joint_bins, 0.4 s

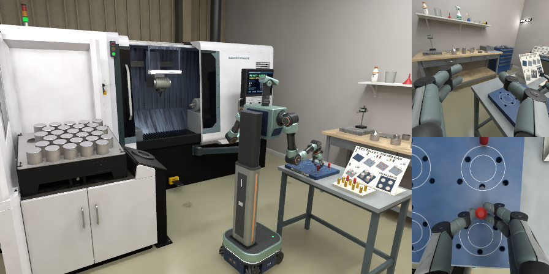R joints 5 4 103 4 -87 92, 522 -254 72, 36 1 -93, -2 -100 -1, 11, tips 0 -15 145, 12 13 146, -12 13 146. L joints -8 31 118 88 -27 37, 558 203 328, 80 -59 0, -59 -80 -1, 66, tips 0 42 145, 12 -41 147, -12 -41 147. Torso joints 810. Base. Camera -1686 -1492 926, 59 77 -25, 80 -60 2

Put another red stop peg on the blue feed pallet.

127 128 126 128 131 128 0 128 128 128 128 128 128 128 128 128 128 128 128 128 128 128 135 128 128 128 128 128 128 128 128 128 128 128 128 128
